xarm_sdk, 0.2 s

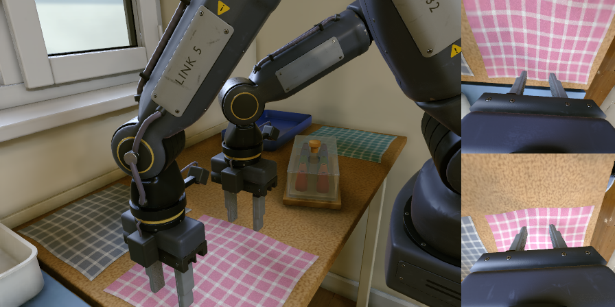R 375 272 51, 0 -1 -100, -99 -14 0, 46. L 346 468 43, 0 0 -100, -99 -13 0, 46. Base. Camera 24 669 397, 64 -67 -37, -73 -68 -4
right.set_servo_cartesian([375.0, 272.5, 51.3, 179.8, -0.3, -82.2])
right.set_gripper_position(353)
left.set_servo_cartesian([346.2, 467.9, 42.9, 180.0, -0.1, -82.6])
left.set_gripper_position(356)
base.move(0.0, 0.0, 0.0)

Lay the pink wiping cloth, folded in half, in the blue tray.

right.set_servo_cartesian([375.4, 272.6, 27.4, 179.9, -0.2, -82.2])
left.set_servo_cartesian([346.4, 468.0, 23.8, 180.1, 0.0, -82.5])
